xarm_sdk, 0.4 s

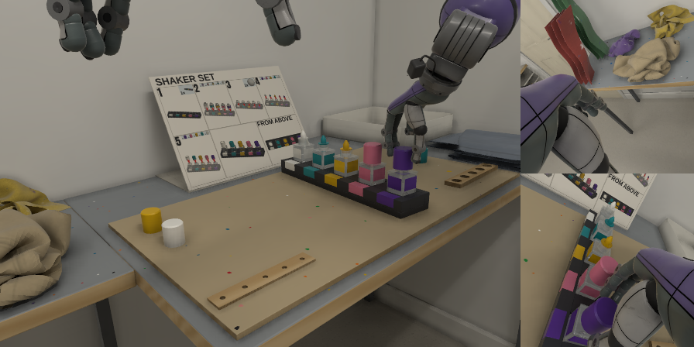R 412 -225 120, -1 0 -100, 76 -65 -1, 46, tips 15 16 124, 23 78 126, 6 77 125, -10 40 66. L 431 330 331, 0 0 -100, -94 -34 0, 96, tips 15 12 123, 21 -106 124, 4 -106 125, -13 -107 122. Base. Camera 260 528 318, 51 -81 -30, -85 -52 -5
right.set_servo_cartesian([412.1, -224.9, 119.8, -179.4, 0.5, 49.5])
right.set_gripper_position(407)
right.move_thumb(14.8, 16.4, 124.4)
right.move_index(23.5, 77.6, 125.7)
right.move_middle(6.3, 77.1, 125.4)
right.move_ring(-10.1, 40.1, 66.0)
left.set_servo_cartesian([430.5, 329.8, 330.9, -179.9, 0.2, -70.4])
left.set_gripper_position(850)
left.move_thumb(15.0, 12.0, 123.1)
left.move_index(21.1, -105.7, 124.2)
left.move_middle(4.0, -106.2, 125.3)
left.move_ring(-12.5, -106.9, 121.5)
base.move(0.0, 0.0, 0.0)

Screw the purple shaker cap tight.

right.set_servo_cartesian([413.3, -225.7, 119.9, -179.4, -0.1, 98.9])
right.set_gripper_position(357)
right.move_thumb(14.8, 20.9, 124.4)
right.move_index(23.5, 72.6, 125.7)
right.move_middle(6.3, 72.6, 125.4)
right.move_ring(-10.1, 40.1, 66.1)
left.set_servo_cartesian([430.5, 329.5, 331.3, -179.8, 0.3, -70.4])
base.move(-0.1, 0.1, 0.0)
